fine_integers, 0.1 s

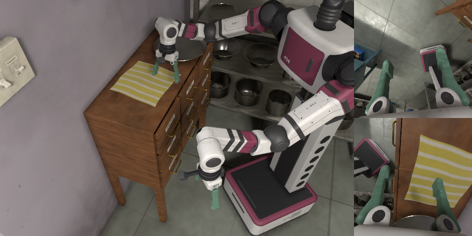R 495 -333 989, 15 12 -98, 62 -78 0, 100. L 562 212 935, 0 0 -100, 0 -100 0, 100. Camera 813 621 1818, -24 -63 -74, -92 38 -3
49526,-33344,98931,-28903,-10104,-2840,10000,56190,21204,93524,-31412,-3,3,10000

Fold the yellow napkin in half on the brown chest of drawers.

48842,-33350,95122,-29521,-10395,-2264,10000,56196,21203,93515,-31412,-3,2,10000
